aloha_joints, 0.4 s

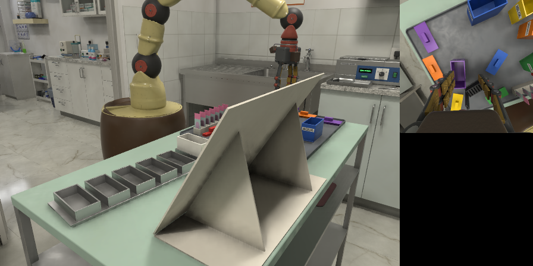R joints -4 13 23 86 -1 58 43, 622 35 991, -1 -1 -100, -63 -77 1, 64. Torso joints 156. Base. Camera 654 -1190 1226, -28 90 -32, 95 30 0
[-0.062, 0.234, 0.399, 1.506, -0.012, 1.004, 0.754, 0.49, 0.156, 0.000, 0.000, 0.000]

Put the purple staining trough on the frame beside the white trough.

[-0.098, 0.272, 0.409, 1.483, -0.004, 0.972, 0.787, 0.49, 0.156, 0.000, 0.000, 0.000]
